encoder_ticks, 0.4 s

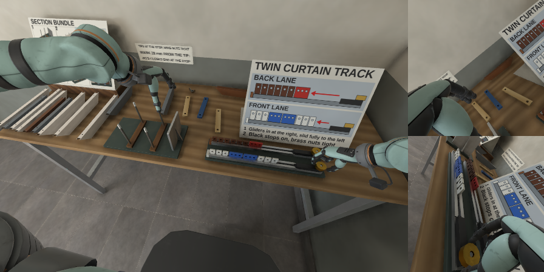R joints 47 84 -61 105 112 -40 -19, 457 -314 51, 0 0 -100, 63 77 0, 20, tips 6 17 105, 19 62 106, 5 37 58. L joints 82 87 -64 129 89 -68 89, 468 203 262, 7 -22 -97, -99 8 -9, 81, tips 13 10 103, 18 -87 105, 4 -89 105. Torso joints 269. Base. Head 12 46. Camera 122 16 551, 61 14 -78, 20 -98 -2
2582,3005,1352,3247,3321,1592,1833,20,6,17,105,19,62,106,5,37,58,2982,3040,1322,3513,3062,1275,3057,81,13,10,103,18,-87,105,4,-89,105,269,0,0,2048,2179,2570

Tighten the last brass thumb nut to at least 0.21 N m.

2582,3005,1352,3247,3321,1592,1833,0,3,34,105,24,46,103,5,37,57,2982,3040,1322,3513,3062,1275,3057,81,13,10,104,18,-89,105,4,-90,105,269,0,0,2048,2181,2569
